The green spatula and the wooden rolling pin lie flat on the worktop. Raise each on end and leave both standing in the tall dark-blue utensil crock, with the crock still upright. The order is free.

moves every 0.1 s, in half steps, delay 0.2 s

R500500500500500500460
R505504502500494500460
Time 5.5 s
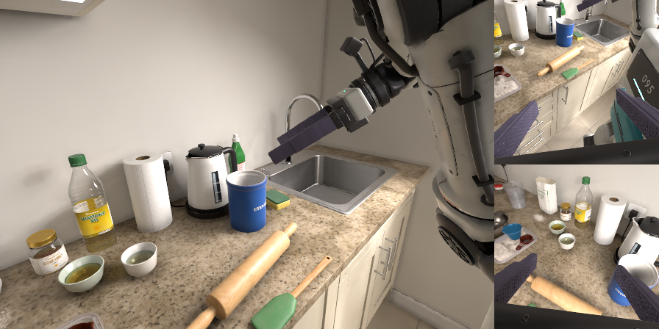C520 R513536370419556514522507597128e530482297 L506537236509553584596474507128e519562139

R513512507500486500460
R522520511500476500500
R530526513500470500460
R533530512500466500463
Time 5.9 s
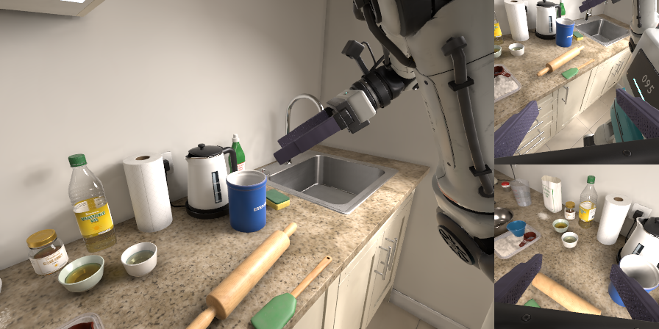C520 R514538371418556508514507599101e532480302 L506537236509553584596474507128e519562139

R533534510501464497500
R533540507502464495500
R533546503501464493500
R534556500501466490500
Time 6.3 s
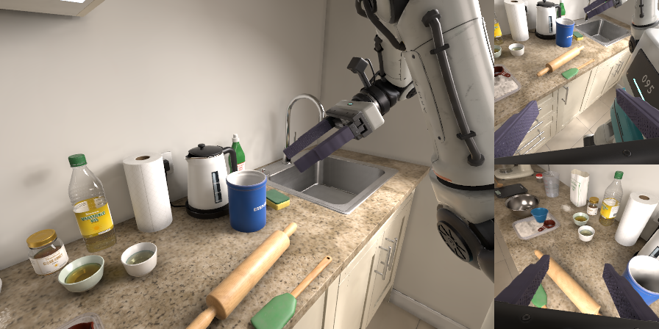C520 R521545373419557486488507599081e540475322 L506537236508553584596474507128e520562139

R534566500502466487500
R532578501501466486500
R533590503504466486500
R537598501506466490500
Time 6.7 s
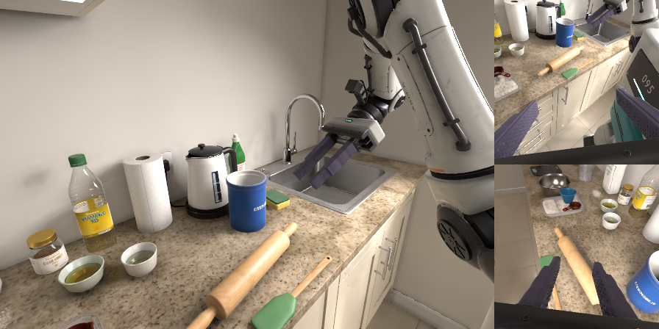C520 R529558374430563466462508592053e544477338 L506537236509553584596474507128e520562139

R539598497508468494500
R537590494511470499500
R533578489511472503500
R520566487509478504500e523520538
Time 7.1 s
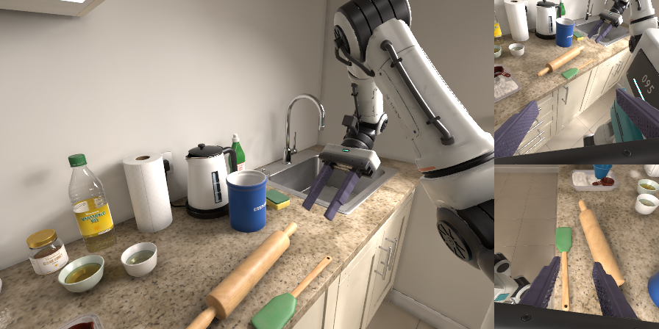C520 R537579373444568453441506580053e545484353 L506537236508553584596474507128e520562139

R508558485506486503500e533508528
R501540488503492501500e532502517
hold
R500502500502500499500
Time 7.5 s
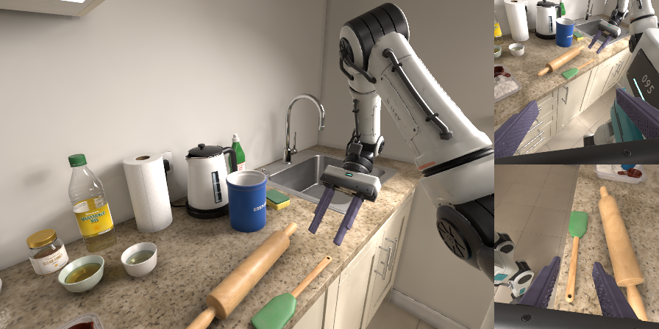C520 R540593370449569449429500571053e551489363 L506537236509553584596474507128e519562139

hold
hold
R495510496
R488530486e511506512
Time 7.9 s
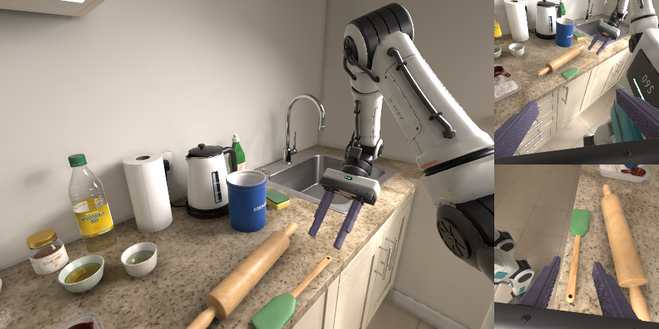C520 R540594370449569449429500570053e552488363 L506537236509553584596474507128e519562139

R481546481500502500500e521510518
R480552479e524514523
R480550479e524516523
R481546481e521516523
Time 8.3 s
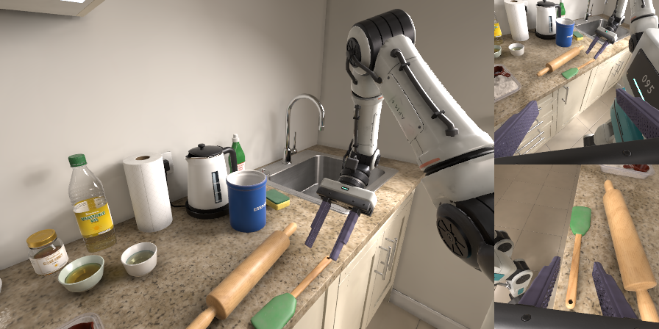C520 R538600368449569449429500571053e555490366 L506537236509553584596474507128e519562139

R485536485e517516518
R490526490e512512514
R494516494e508506507
hold
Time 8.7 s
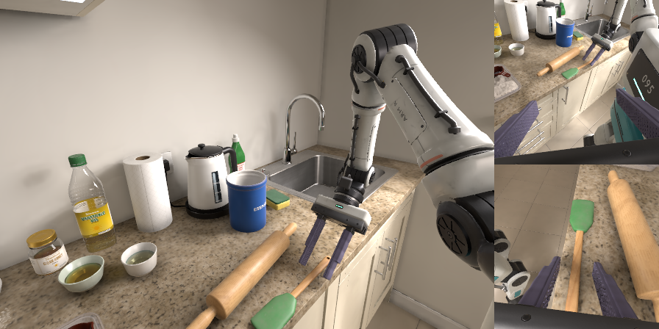C520 R534610363449569449429500571053e559494371 L506537236509553584596474507128e519562139

R500500500
hold
R500500500500500500460
R500500500500500500460
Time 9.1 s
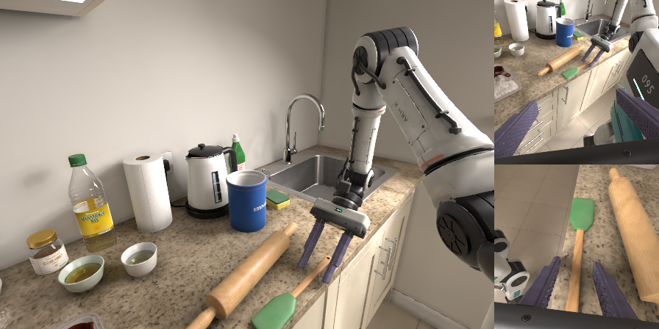C520 R533612363449569449429500571053e560494372 L506537236508553584596474507128e519562139

R500500500500500500460
R500500500500500500460
R500500500500500500476
hold
hold
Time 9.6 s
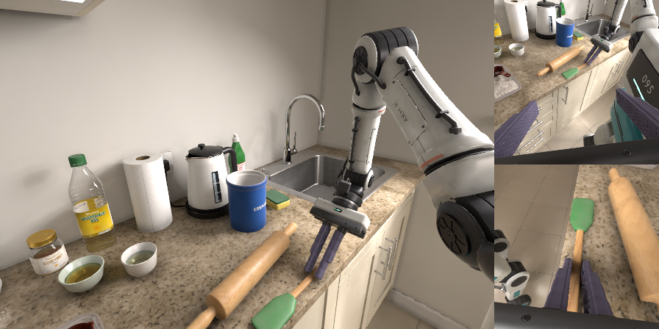C520 R533612363449569449429500571016e560494372 L506537236508553584596474507128e519562139

hold
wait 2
R501478502499502498500e483486484
R501452502495506496500e467474468
R498432505489512492500e462466455
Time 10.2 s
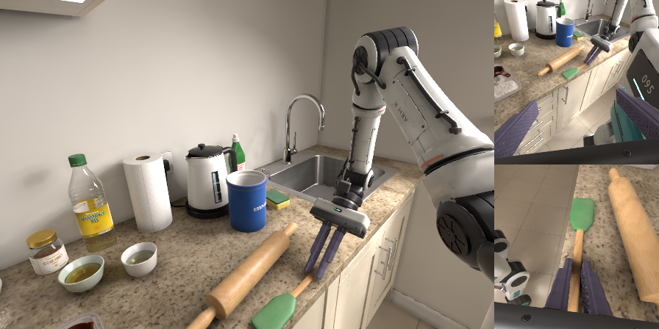C520 R533612363449569449429500571016e560494372 L506537236509553584596474507128e519562139

R498422508484518491500e448474451
R497418511480520488500e451478451
R496422514477524487500e469480460
R496428514476526485500
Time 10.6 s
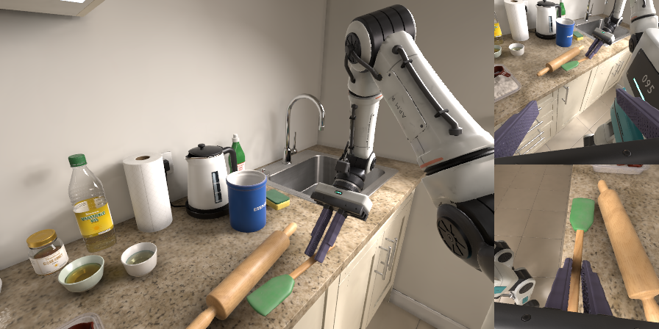C520 R533598364448569449436508577016e551488362 L506537236508553584596474507128e519562139

R496436514476528485500
R495440516476528485500
R493444517477528487500
R492448515479526486500
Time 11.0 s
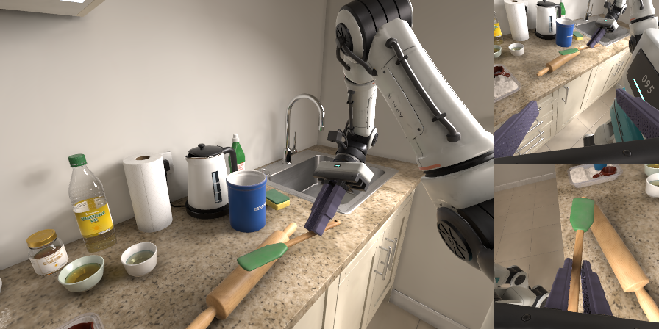C520 R532583367446567449454528584016e546484354 L506537236508553584596474507128e519562139

R492450515479528486500
R492454518480528488500
R492458518480528488500e501494490
R490460519480530488500e504492491
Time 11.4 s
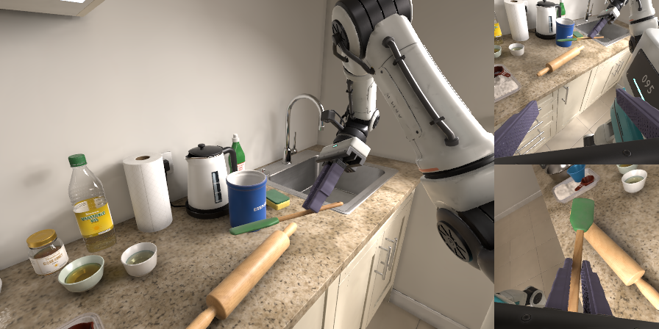C520 R531571370443565450477546586016e543483350 L506537236508553584596474507128e519562139

R489460517479530491500
R489462517479530491500
R490464519478530489500
R490464519478528489500e498498492
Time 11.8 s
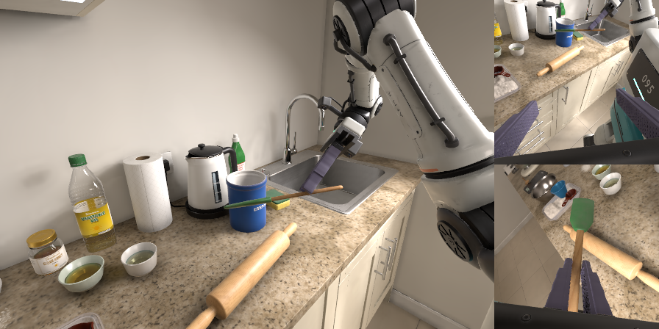C520 R529562375438563453500560580016e542482347 L506537236509553584596474507128e520562139

R489466517481528490500e516488487
R489468517480530493500e514488488
R490468519480530493500e501496493
R490472519479530491500e499496494
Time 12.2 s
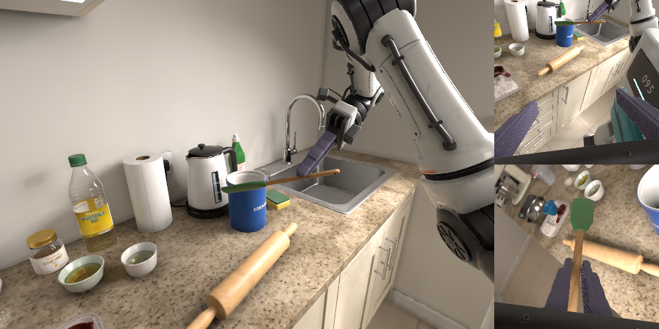C520 R526554379434562458523570567016e542481345 L506537236508553584596474507128e519562139

R489472517477530492500e502494492
R490472519477530492500e507492492
R490474519477530492500e517488489
R488476520478530493500e512490489
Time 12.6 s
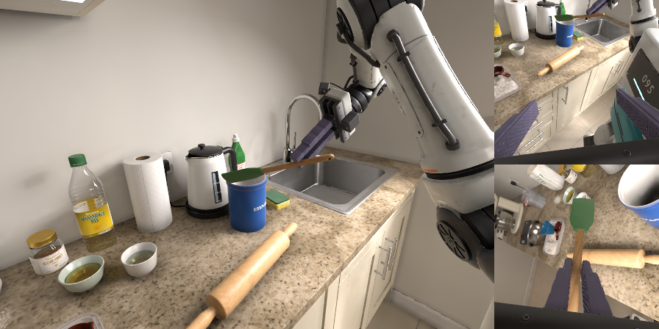C520 R524548383429560464541577548016e542480343 L506537236509553584596474507128e519562139

R487476518478530493500e498498492
R490478519478528493500
R490480519478528493500
R487480518478530493500e495498491
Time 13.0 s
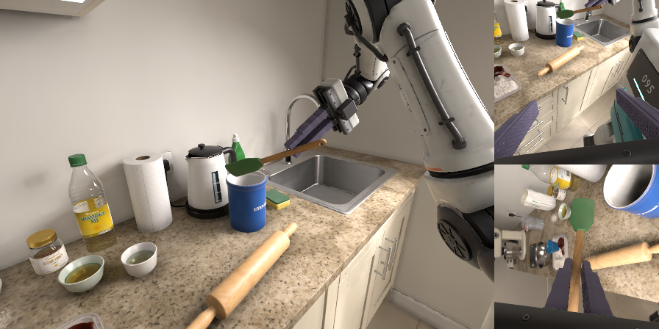C520 R522542387425559471555581523016e544478341 L506537236508553584596474507128e520562139

R487482518478530496500e513490486
R489482517478528496500e512492489
R490484519477528494500e496498493
R488486520477530494500e488502495
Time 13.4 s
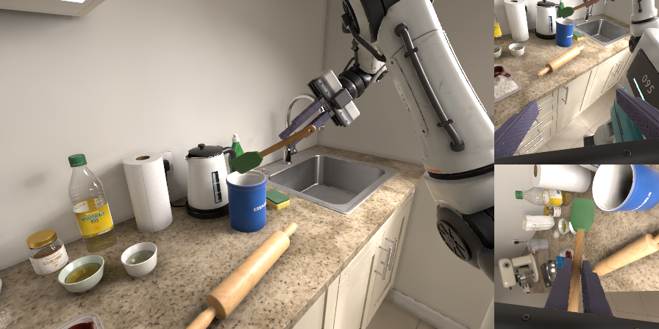C520 R519538391422559478561579497016e544478339 L506537236508553584596474507128e519562139

R487488518476530497500
R487490518477528499500
R489490517478526498500
R489492517478524498500
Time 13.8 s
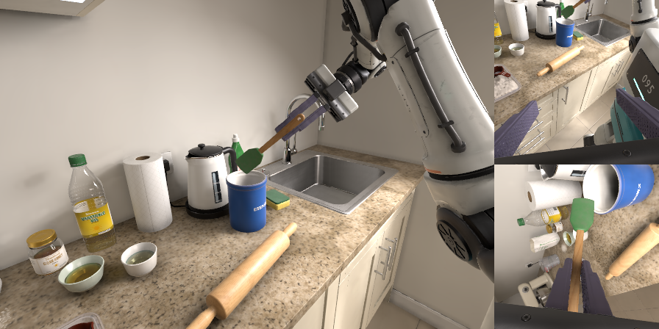C520 R516535395420558484560574469016e542478338 L506537236509553584596474507128e520562139

R490494515481522499500
R491498512484518500500
R493496508488514499500
R496498505493508499500
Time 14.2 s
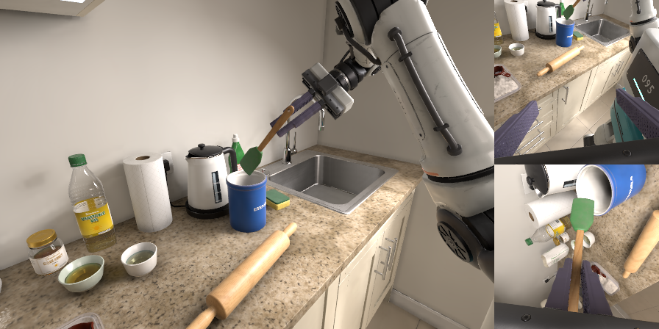C520 R514533399419558490553566447016e540479338 L506537236508553584596474507128e519562139

hold
hold
hold
R497506506496506500500
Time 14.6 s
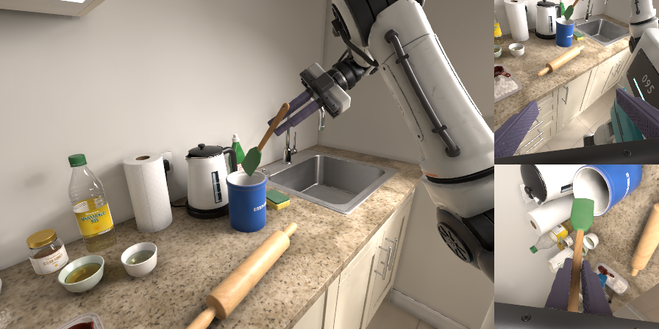C520 R513533400419557492550562440016e539479338 L506537236508553584596474507128e519562139

R494512514488512499500
R491518521484516500500
R489520526481518499500
R488522529478522498500
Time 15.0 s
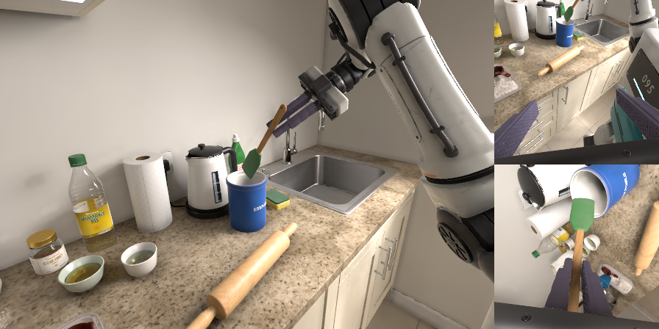C520 R512535402418557493546558433016e538480339 L506537236508553584596474507128e520562139

R488526532477524499500
R488528532476524502500
R491528530475524500500
R493528529475526500500
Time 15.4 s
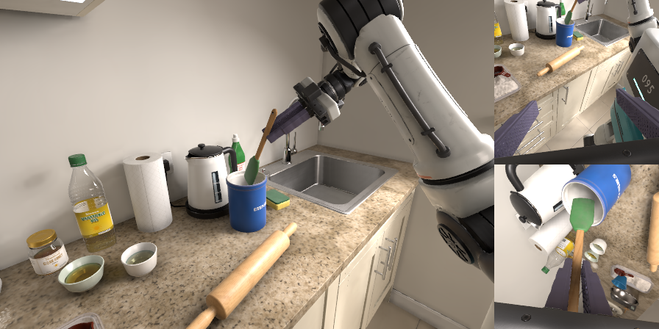C520 R509540408418557497535545418016e536483343 L506537236508553584596474507128e520562139

R494528526475526500500
R495530525477524499500
R499532523477522499500
R502530521478520498500
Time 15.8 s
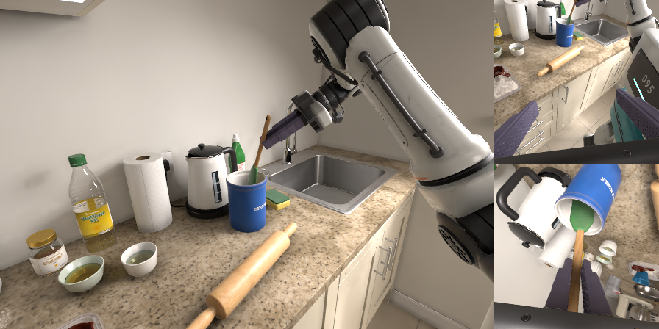C520 R508546414418557501518528406016e534486347 L506537236508553584596474507128e520562139

R507530517481518499500
R508530514483518498500
R509532513485516497500
R510534510486514496500
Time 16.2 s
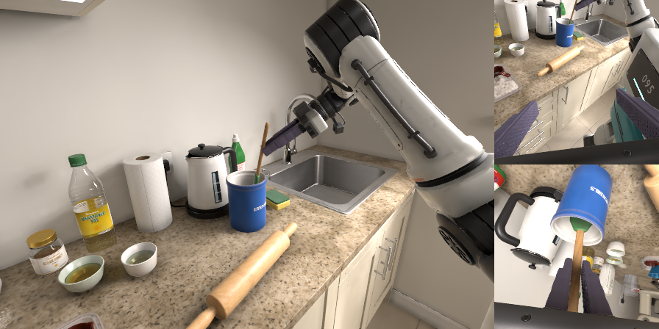C520 R508553419419559504504512401016e534489351 L506537236508553584596474507128e520562139

R509538509487512498500
R506538506490508499500
R504534503495504498500
R501526502
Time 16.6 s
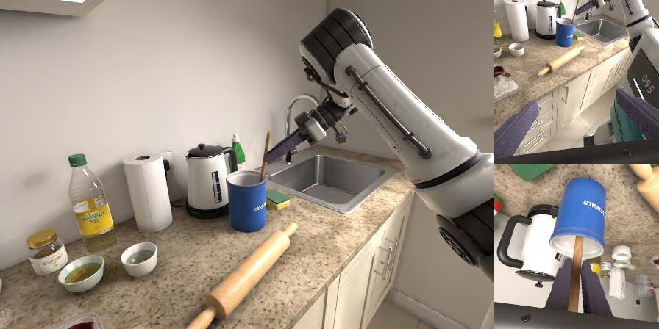C520 R510560421421561506495503400016e533492354 L506537236508553584596474507128e520562139

R503520501
R503512501
hold
hold
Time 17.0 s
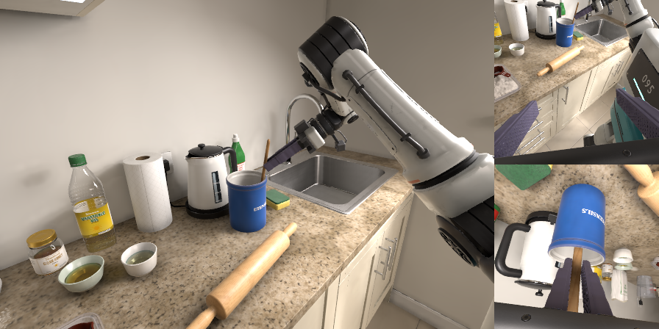C520 R510566421421561506493500400016e533494356 L506537236509553584596474507128e519562139

hold
R500500500500500500500
hold
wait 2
R502498499500500500530
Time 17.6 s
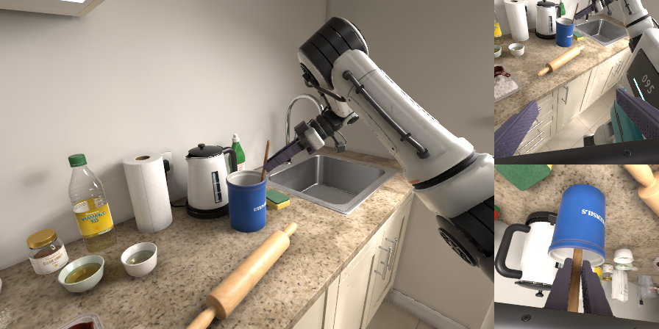C520 R510566421421560506492500400016e533494357 L506537236509553584596474507128e520562139

R504500500499500498500
hold
hold
R502500499
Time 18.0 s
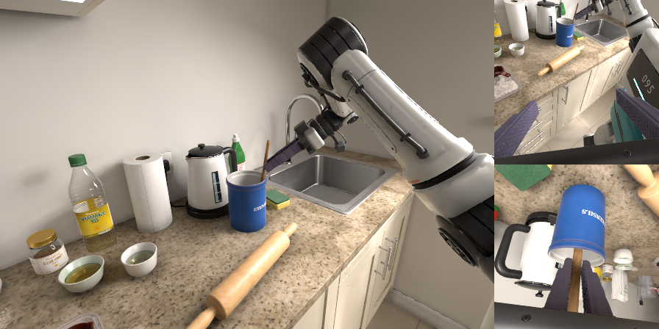C520 R510566421421561506492500400016e533494356 L506537236509553584596474507128e519562139

hold
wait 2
R502498499
R504496500
R509492500
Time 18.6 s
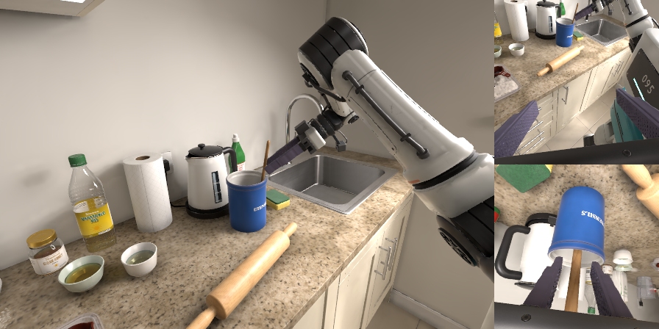C520 R511566421421561506492500400046e533494356 L506537236509553584596474507128e519562139

R517488498
R528482494502498499500
R540474485501496497500
R545472474499492498500
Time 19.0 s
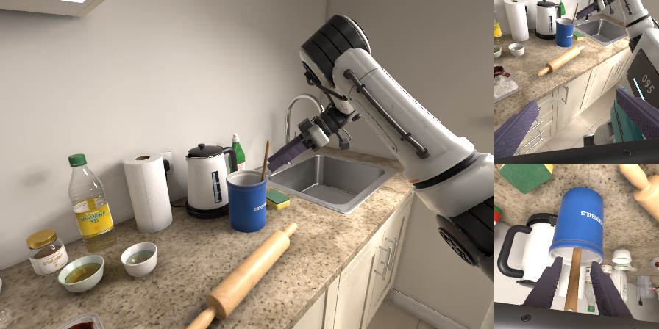C520 R513564421421561506493500400046e533493356 L506537236509553584596474507128e520562139

R539480463499488498500
R527492465499488498500
R512498480500492500500
hold
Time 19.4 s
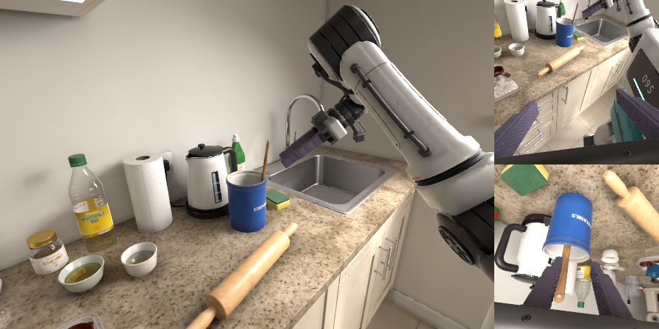C520 R521560416422562502498500400046e536490356 L506537236509553584596474507128e519562139

hold
hold
R498510476499490498540e504494495
R498522449501480497540e515482490
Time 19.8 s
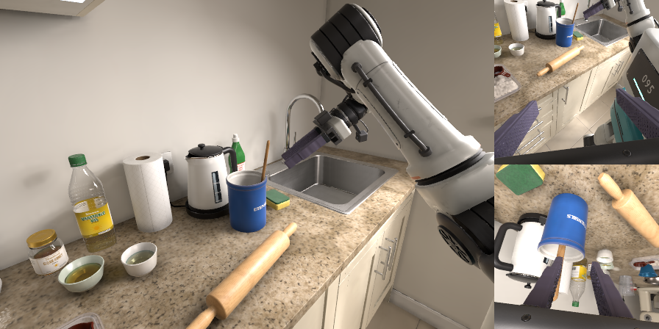C520 R523559413422562499501500400046e537490356 L506537236509553584596474507128e519562139

R495530428502472499540e510484485
R494534417502466499540e498494488
R489538413501464497540e486500487
R486538415503462496522
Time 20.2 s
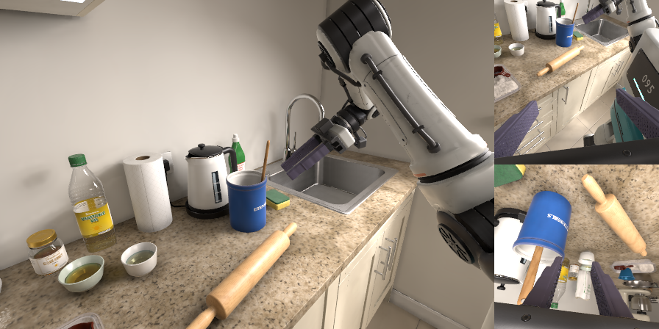C520 R522564401423563487518501402058e539487354 L507537236508553584596474507128e519562139

R482536416503462496500
R480536420502462495500
R477536428503462494500
R475538436505462493500
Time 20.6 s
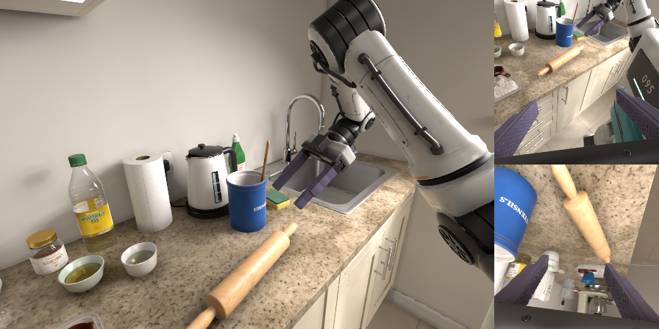C520 R519573383431565468544502410091e535488350 L506537236508553584596474507128e519562139

R473540449505462493500
R469542467505464493500
R464544497503468494500
R462546518502474495500
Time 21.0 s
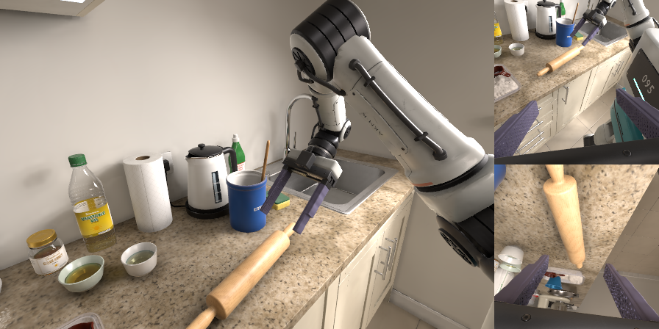C520 R513581370447570453568502427091e528490345 L506537236508553584596474507128e519562139

R466548521500482496500
R473544510499490498500
R486526503
R494508501
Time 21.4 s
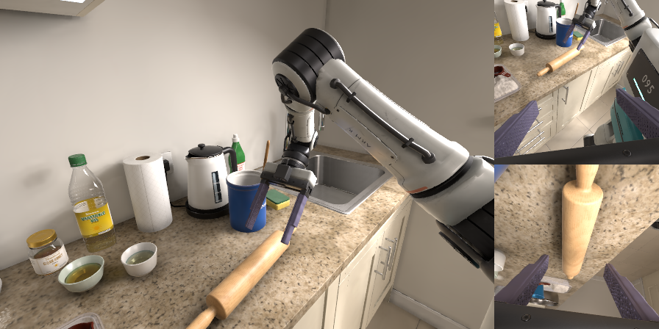C520 R506591372459572444581500441091e522498349 L506537236508553584596474507128e520562139

hold
hold
R496518493
R489538483
